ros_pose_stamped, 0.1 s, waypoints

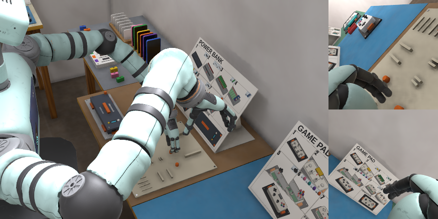R 478 -223 489, 0 0 -100, 100 0 0, 81, tips 13 -10 103, 18 89 104, 3 89 105. L 513 178 34, 0 0 -100, -21 98 0, 25, tips 13 -20 105, 20 -58 105, 6 -58 105. Base. Camera 218 -818 1064, 20 75 -63, 97 -24 2
right_pose: {position: {x: 0.4777, y: -0.2230, z: 0.4887}, orientation: {x: -0.707, y: -0.707, z: -0.001, w: 0.000}}
right_gripper: {position: 0.0806}
right_thumb: {thumb_x: 0.0126, thumb_y: -0.0103, thumb_z: 0.1033}
right_index: {index_x: 0.0178, index_y: 0.0890, index_z: 0.1043}
right_middle: {middle_x: 0.0034, middle_y: 0.0895, middle_z: 0.1053}
left_pose: {position: {x: 0.5132, y: 0.1777, z: 0.0338}, orientation: {x: -0.104, y: 0.995, z: 0.001, w: 0.001}}
left_gripper: {position: 0.0250}
left_thumb: {thumb_x: 0.0125, thumb_y: -0.0204, thumb_z: 0.1049}
left_index: {index_x: 0.0200, index_y: -0.0577, index_z: 0.1054}
left_middle: {middle_x: 0.0056, middle_y: -0.0583, middle_z: 0.1052}
base: {forward: 0.0000, left: 0.0000, turn_left: 0.000}

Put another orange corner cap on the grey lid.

right_pose: {position: {x: 0.4779, y: -0.2224, z: 0.4887}, orientation: {x: -0.707, y: -0.707, z: 0.001, w: 0.001}}
left_pose: {position: {x: 0.5139, y: 0.1785, z: 0.0340}, orientation: {x: -0.110, y: 0.994, z: 0.001, w: 0.001}}
left_gripper: {position: 0.0264}
left_thumb: {thumb_x: 0.0126, thumb_y: -0.0205, thumb_z: 0.1049}
left_index: {index_x: 0.0199, index_y: -0.0582, index_z: 0.1050}
left_middle: {middle_x: 0.0057, middle_y: -0.0584, middle_z: 0.1051}
base: {forward: -0.0001, left: 0.0000, turn_left: 0.000}
